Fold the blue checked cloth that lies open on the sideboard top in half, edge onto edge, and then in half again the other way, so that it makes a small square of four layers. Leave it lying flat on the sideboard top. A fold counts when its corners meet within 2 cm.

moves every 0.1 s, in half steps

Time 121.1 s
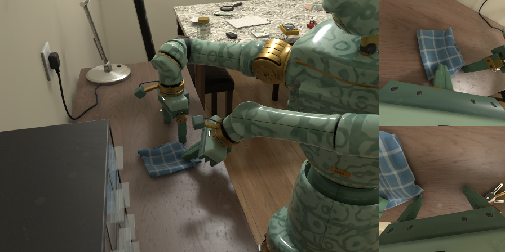C532 R481644471500600501458499591100e488608540 L489641440432567530514473595000e587593385

R500502502 L504504494
L503502492
L503502490
L505504488
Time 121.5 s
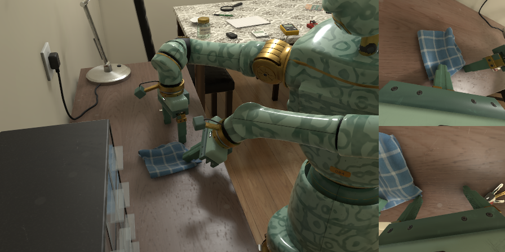C532 R481644471500600501458499591100e488609540 L490641439432567530515473595000e587593384

L505504490
L503502492
hold
hold
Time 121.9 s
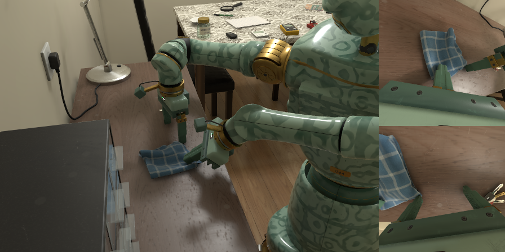C532 R481644471500600501458499591100e488609540 L490641437432567530515473595000e588593383

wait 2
L502504496
R500504500 L504504494
L506504494
R500502502 L507504491
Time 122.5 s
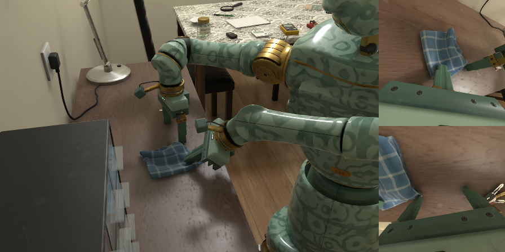C532 R481644471500600501458499591100e488609540 L491641436432567530515473595000e588593382

L507504491
L505504492
L504504494
hold
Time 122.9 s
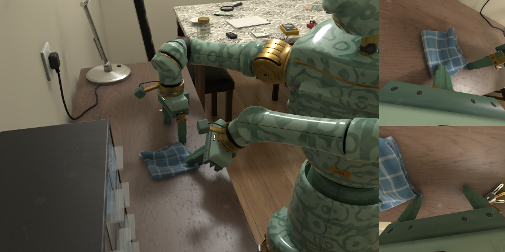C532 R481644471500600501458499591100e488609540 L492641435432567530515472595000e589593381

hold
L502504498
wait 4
L502496498
L502486498
L498474498
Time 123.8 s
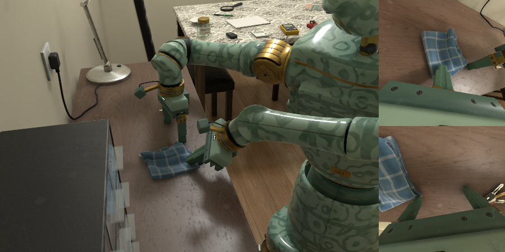C532 R481644471500600501458499591100e488609540 L492639435432567530514473595000e590592381

L492466499
L486462497
L486464497
L490476499
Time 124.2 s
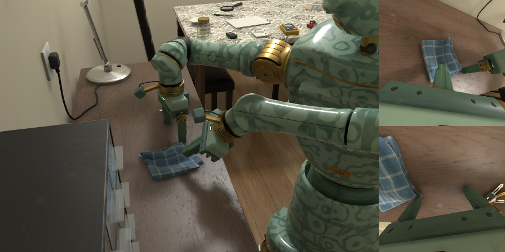C532 R481644471500600501458499591100e488609540 L489632434432567530514473595000e589589382

hold
hold
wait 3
L500500498
hold
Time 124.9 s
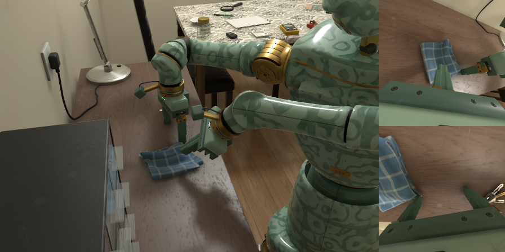C532 R481644471500600501458499591100e488609540 L489631434432567530514473595000e589588383

L500500500
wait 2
R500496502
R500490502
R502478502
